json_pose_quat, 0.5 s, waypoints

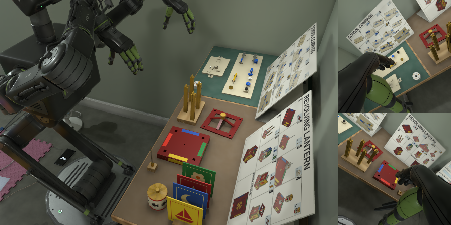R 291 46 1059, 0 0 -100, 100 0 0, 96, tips 15 -12 123, 19 106 124, 4 92 124, -13 98 123, -28 101 104. L 350 384 1057, 0 0 -100, -100 0 0, 96, tips 15 12 123, 21 -106 124, 4 -106 125, -13 -107 122, -28 -104 102. Base. Camera 747 -643 1540, -30 70 -65, 92 38 -2
{"right": {"position": [0.291, 0.046, 1.059], "rotation": [0.000, 0.707, 0.707, -0.001], "gripper": 0.096, "thumb": [0.015, -0.012, 0.123], "index": [0.019, 0.106, 0.124], "middle": [0.004, 0.092, 0.124], "ring": [-0.013, 0.098, 0.123], "little": [-0.028, 0.101, 0.104]}, "left": {"position": [0.350, 0.384, 1.057], "rotation": [0.001, 0.707, -0.707, 0.000], "gripper": 0.096, "thumb": [0.015, 0.012, 0.123], "index": [0.021, -0.106, 0.124], "middle": [0.004, -0.106, 0.125], "ring": [-0.013, -0.107, 0.122], "little": [-0.028, -0.104, 0.102]}, "base": [0.000, 0.000, 0.000]}

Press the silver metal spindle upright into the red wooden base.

{"right": {"gripper": 0.072, "index": [0.015, 0.106, 0.124], "middle": [0.006, 0.043, 0.076], "ring": [-0.010, 0.039, 0.070], "little": [-0.022, 0.039, 0.062]}}
